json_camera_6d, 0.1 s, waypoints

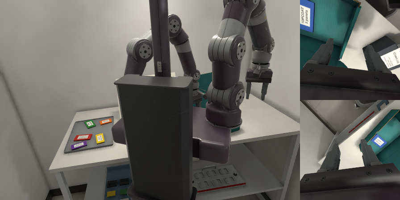R 473 -17 868, 7 91 40, -92 -9 37, 50. L 232 77 1058, 10 91 41, -86 28 -42, 75. Base. Camera 659, -9 -91 -41
{"right": {"position": [0.473, -0.017, 0.868], "rotation": [-0.376, 0.400, -0.836, -0.924, -0.090, 0.373], "gripper": 0.050}, "left": {"position": [0.232, 0.077, 1.058], "rotation": [0.494, 0.311, -0.812, -0.864, 0.283, -0.417], "gripper": 0.075}, "base": [0.000, 0.000, 0.000]}

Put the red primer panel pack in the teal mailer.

{"right": {"position": [0.472, -0.017, 0.868], "rotation": [-0.365, 0.401, -0.840, -0.927, -0.080, 0.365], "gripper": 0.050}, "left": {"position": [0.129, 0.067, 1.041], "rotation": [0.628, 0.268, -0.730, -0.773, 0.318, -0.548], "gripper": 0.075}, "base": [0.000, 0.000, -0.001]}
